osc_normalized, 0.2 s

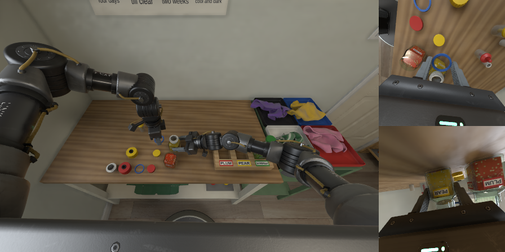R 503 75 47, 17 88 -44, -98 19 0, 58. L 491 157 120, 0 0 -100, 97 23 0, 47. Base. Camera 125 2 682, 62 1 -79, 2 -100 0

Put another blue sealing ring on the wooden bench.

[0.000, 0.000, 0.000, 0.000, 0.000, 0.000, 0.19, -0.055, 0.237, -0.159, 0.000, 0.000, 0.000, 0.22, 0.000, 0.000, 0.000]
